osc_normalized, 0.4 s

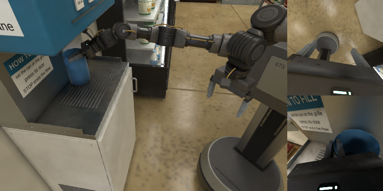R 776 -720 1013, 88 -28 -38, -31 -95 0, 12. L 450 -80 1022, 0 0 -100, 0 -100 0, 110. Camera 940 135 1452, -43 -62 -65, -82 58 -1

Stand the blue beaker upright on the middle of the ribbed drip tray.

[-0.020, 0.200, 0.134, 0.000, 0.000, 0.000, 0.99, 0.000, 0.000, 0.000, 0.000, 0.000, 0.000, -1.00]
